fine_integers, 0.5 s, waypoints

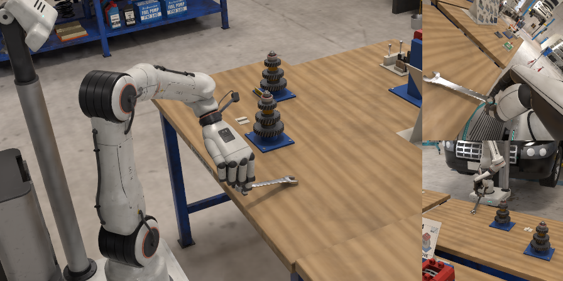R 414 140 79, 0 0 -100, 17 -98 0, 8, tips 21 46 177, 22 89 178, 10 61 92, -14 58 81, -30 59 74. Base. Camera -118 -1071 998, 31 81 -50, 91 -41 -10
41418,13980,7894,-31259,-2721,30,802,2147,4588,17667,2222,8925,17818,964,6114,9152,-1365,5849,8147,-3049,5884,7390,0,0,0

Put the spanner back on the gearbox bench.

43840,14367,12893,-31287,-2720,16,0,2252,5804,17358,2389,7692,17489,965,6348,8876,-1485,6098,7901,-3039,5959,7259,-14,-23,0
